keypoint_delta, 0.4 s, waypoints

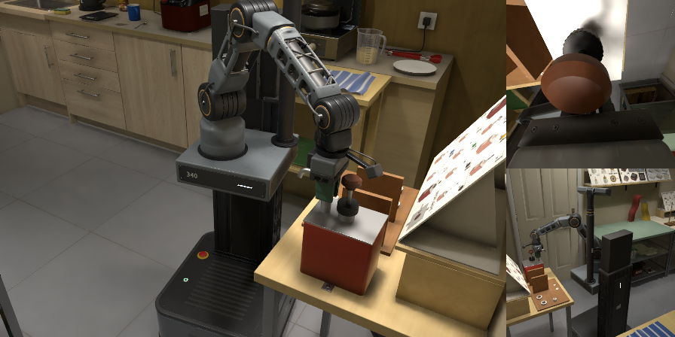R 170 545 818, 0 100 0, -50 0 -86, 20. Base. Camera 748, 1 51 86, 100 -1 0

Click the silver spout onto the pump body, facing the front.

R500505500498501494504501504
